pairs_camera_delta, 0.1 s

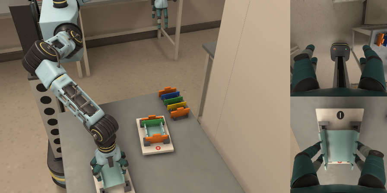R -124 265 986, 0 76 65, 95 -21 25, 70, tips 19 -43 131, 19 44 131, -19 43 131, -19 -43 131. L 77 -404 1470, -1 76 65, 22 64 -74, 112, tips 19 66 131, 19 -66 131, -19 -66 131, -19 66 131. Base. Camera 921, 0 -76 -65

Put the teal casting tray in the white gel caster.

R: position x=+1 y=+2 z=+2 grip=-15 thumb thumb_x=+0 thumb_y=+12 thumb_z=-1 index index_x=+0 index_y=-19 index_z=-2 middle middle_x=+0 middle_y=-19 middle_z=-2 ring ring_x=+0 ring_y=+19 ring_z=-2 | L: position x=+0 y=+0 z=+0 | base forward=+0 left=+0 turn_left=+0.0
